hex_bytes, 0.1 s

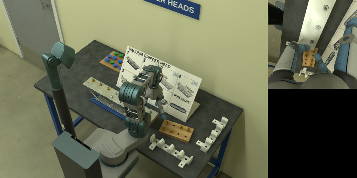R 70 1398 1238, 0 100 0, 88 0 48, 26, tips 0 -23 157, 124 0 138, 0 23 157, -124 0 138. Base. Camera 1579, -2 71 70, 100 3 0

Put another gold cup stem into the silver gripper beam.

70A87D80B8157FA829D60800800800800800800800800800800800800800800800
